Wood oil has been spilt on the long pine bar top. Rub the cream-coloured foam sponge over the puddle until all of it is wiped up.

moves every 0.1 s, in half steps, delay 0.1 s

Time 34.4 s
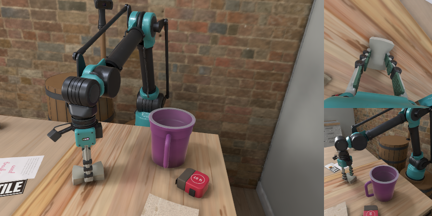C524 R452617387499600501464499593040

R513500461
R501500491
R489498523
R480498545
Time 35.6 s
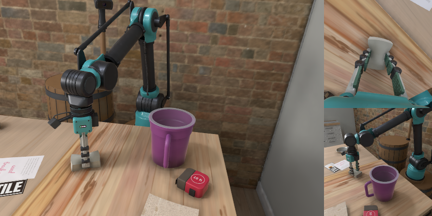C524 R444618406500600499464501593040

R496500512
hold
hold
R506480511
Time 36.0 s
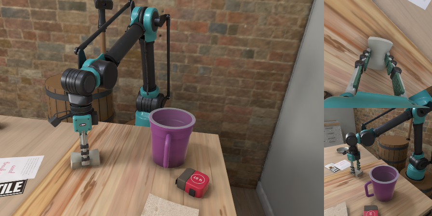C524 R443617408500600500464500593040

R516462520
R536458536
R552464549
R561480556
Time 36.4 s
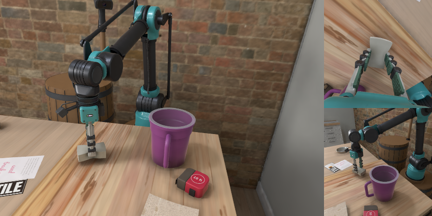C524 R449611413500600500464500593040

R561500556
R551518547
R538526535
R523526522
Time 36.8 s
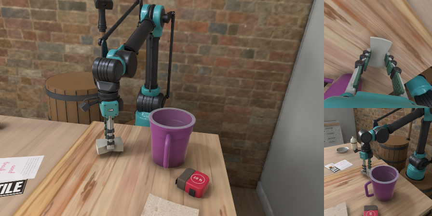C524 R461612424499600500464500593040

R511522513
R505512507
hold
hold
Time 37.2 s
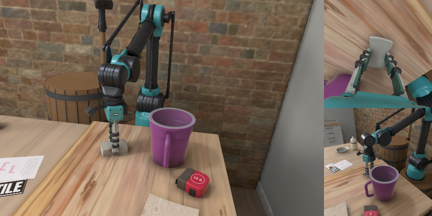C524 R464616426499600500464500593040

R501498502500500500540
R501498502500500500540
R499498503499500498540
R499500503499500498540
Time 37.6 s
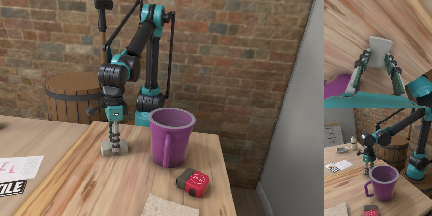C524 R464616426500600500464500593045

hold
hold
hold
hold
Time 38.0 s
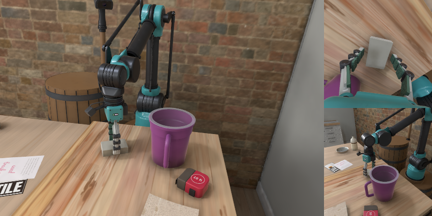C524 R464616426500600500464500593081

R498486501
R498468501
R501450502
R501434502
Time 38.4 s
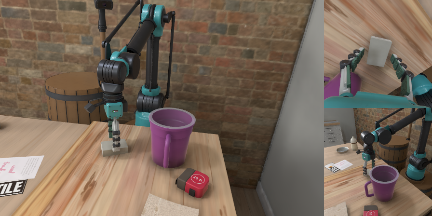C524 R464612426500600500464500593081

R499430503
R499436503
R501444502
R501454502
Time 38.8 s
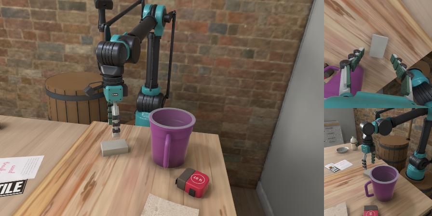C524 R464598426500600500464500593081

R499470503
R499486503
hold
hold
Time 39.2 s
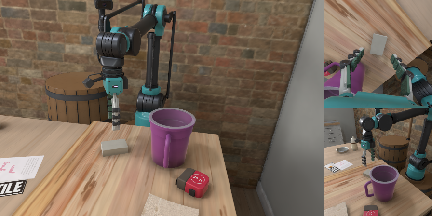C524 R464593426500600500464500593081

hold
hold
hold
hold
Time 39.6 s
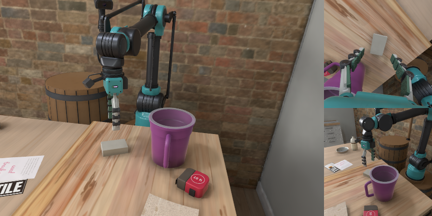C524 R464593426500600500464500593081

hold
hold
hold
hold
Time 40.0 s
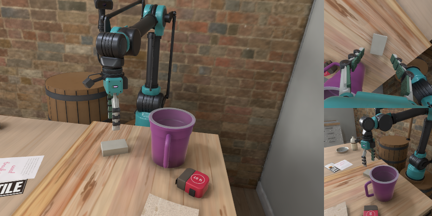C524 R464593426500600500464500593081

hold
hold
hold
hold
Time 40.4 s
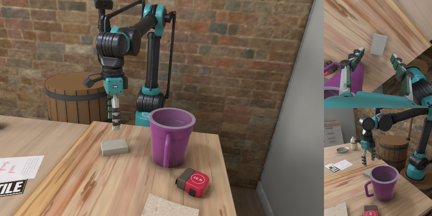C524 R464593426500600500464500593081

done
